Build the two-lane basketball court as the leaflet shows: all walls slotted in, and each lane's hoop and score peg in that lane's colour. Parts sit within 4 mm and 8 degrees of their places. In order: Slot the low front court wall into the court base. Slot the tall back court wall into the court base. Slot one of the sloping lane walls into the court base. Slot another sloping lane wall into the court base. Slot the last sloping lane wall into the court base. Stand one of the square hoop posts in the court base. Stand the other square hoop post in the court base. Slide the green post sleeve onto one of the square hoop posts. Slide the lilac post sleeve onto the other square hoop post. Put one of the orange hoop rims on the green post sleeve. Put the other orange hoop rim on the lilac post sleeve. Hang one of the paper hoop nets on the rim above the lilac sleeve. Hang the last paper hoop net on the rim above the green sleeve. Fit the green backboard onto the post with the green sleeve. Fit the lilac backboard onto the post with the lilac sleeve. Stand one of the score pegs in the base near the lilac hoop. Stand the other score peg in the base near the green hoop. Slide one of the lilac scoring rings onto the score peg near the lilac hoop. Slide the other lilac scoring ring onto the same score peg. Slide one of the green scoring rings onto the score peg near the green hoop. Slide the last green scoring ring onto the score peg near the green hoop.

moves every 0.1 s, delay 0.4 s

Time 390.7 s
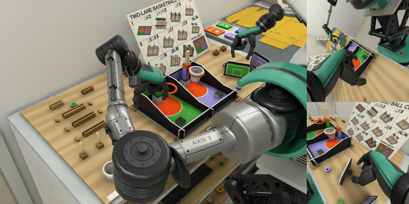C538 R589653529485589457405500532027t515517624i515576625m507544574r490540566l479539560e685593495 L491632418495599511410500456050t515498624i515409626m506457574r490460566l478461560e494595325

L474513466499496500500
L477516469499497501500
L481520474499497501500
L485522480500497500500
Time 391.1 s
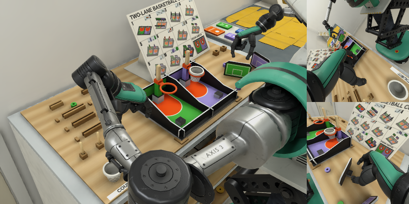C538 R589653529485589457405500533027t515517624i515576625m507544574r490540566l479539560e685593495 L479637402494599511413500450050t515498624i515409626m506457574r490460566l478461560e501594316

L489523484500497500500
L492521488
L495516492
L497509496
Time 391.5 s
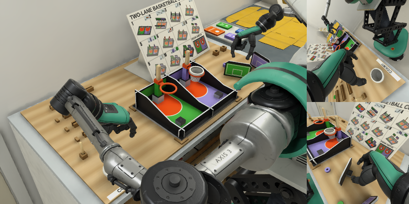C538 R589653529485589457405500533027t515517624i515576625m507544574r490540566l479539560e685593495 L470644390493599510416500446050t515498624i515409626m506457574r490460566l478461560e504593312

L499503499500499500500
L500501500
hold
hold
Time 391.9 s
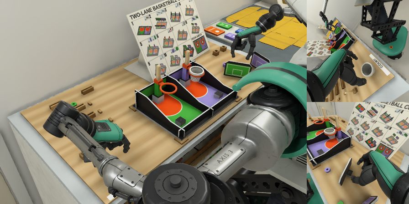C538 R589653529485589457405500533027t515517624i515576625m507544574r490540566l479539560e685593495 L466653385493599510417500445050t515498624i515409626m506457574r490460566l478461560e505594312

hold
L500503500
L501506500
L501510500
L501512499
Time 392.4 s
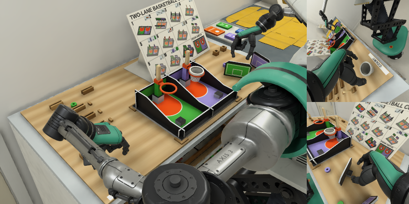C538 R589653529485589457405500533027t515517624i515576625m507544574r490540566l479539560e685593495 L466653385493599510417500444050t515498624i515409626m506457574r490460566l478461560e505594312

L500514499
L501513499
L501510500
L501507500
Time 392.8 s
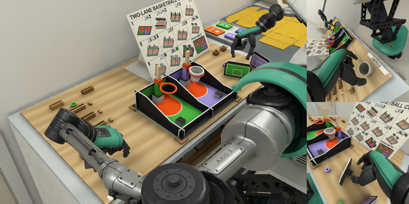C538 R589653529485589457405500532027t515517624i515576625m507544574r490540566l479539560e685593495 L467657385493599510417500444050t515498624i515409626m506457574r490460566l478461560e504594312

hold
L500501500
hold
hold
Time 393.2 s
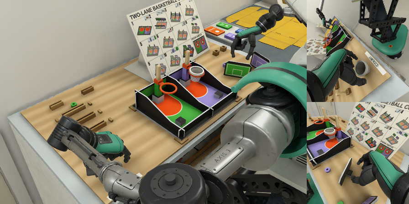C538 R589653529485589457405500532027t515517624i515576625m507544574r490540566l479539560e685593495 L467662385493599510417500444050t515498624i515409626m506457574r490460566l478461560e504594312

hold
Lt500495500i500504500
hold
Lt500495500i500504500
Lt500496500i500504500
Lt500496500i500504500
Lt500496500i500504500
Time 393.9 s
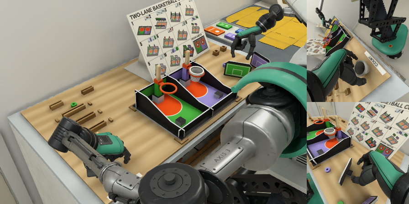C538 R589653529485589457405500532027t515517624i515576625m507544574r490540566l479539560e685593495 L467662385493599510417500444043t515493624i515413626m506457574r490460566l478461560e504594312

Lt500496500i500504500
Lt500496500i500505500
Li500505500
Lt500499500i500502500
Lt500495500i500505500m500500498r500500499l501500498
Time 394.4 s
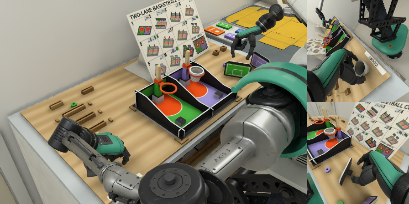C538 R589653529485589457405500532027t515517624i515576625m507544574r490540566l479539560e685593495 L467662385493599510417500444037t515489624i515417626m506457574r490460566l478461560e504594312

Lt501493499i501506499m500500497r500500497
L500500500499500500500t501492499i501507499m500500497l501500497
Lt501492499i501508499m500500497r500500497
Lt500492500m500500497r500500497l501500497
Lm500500497
Lm500500497r500500497l500500498
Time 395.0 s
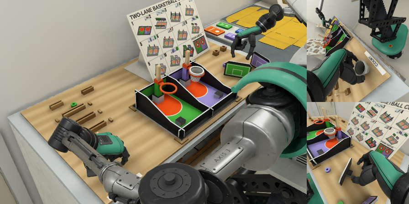C538 R589653529485589457405500532027t515517624i515576625m507544574r490540566l479539560e685593495 L467662385493599510417500444034t515487624i515420625m506457571r490460563l479461557e504594312

L500499500
L500498500m500500497r500499498l500499498
L500497500
L501496500
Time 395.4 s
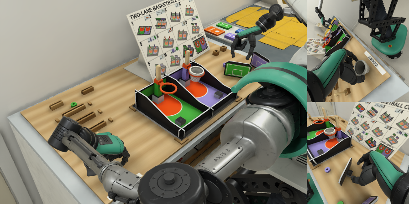C538 R589653529485589457405500532027t515517624i515576625m507544574r490540566l479539560e685593495 L467662385493599509417500444034t515487625i515420625m506456568r490460561l479461555e504594313

L501493500m500499499r500499499l500499499
L500488499
L501485501
L503482505r499499499
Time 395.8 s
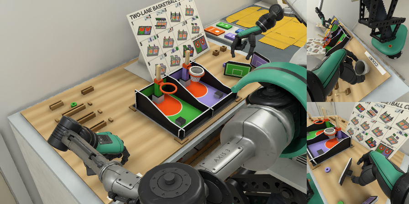C538 R589653529485589457405500532027t515517624i515576625m507544574r490540566l479539560e685593495 L467661385493599509417500444034t515487625i515420625m506456565r490459559l479460553e504594312

L506481510500501500500
L510482517500503500500
L513483522500504500500
L514482523501504500500
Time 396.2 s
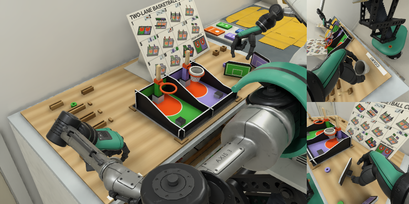C538 R589653529485589457405500532027t515517624i515576625m507544574r490540566l479539560e685593495 L467655386493599509417500444034t515487625i515420625m506456564r490459558l478459552e505593312

L514482523501503500500
L514483523500503500500
L514484523500504499500
L514484523501504499500
